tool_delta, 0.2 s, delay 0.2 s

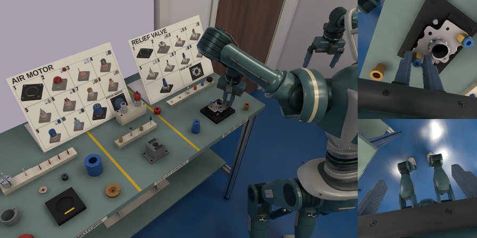R 622 678 1052, 0 100 0, 99 0 11, 110. L 263 863 1003, 0 100 0, -85 0 52, 19. Base. Camera 920, 4 70 72, 100 -5 0

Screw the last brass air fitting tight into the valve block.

R500500500 L500500500499500400500 B500500500
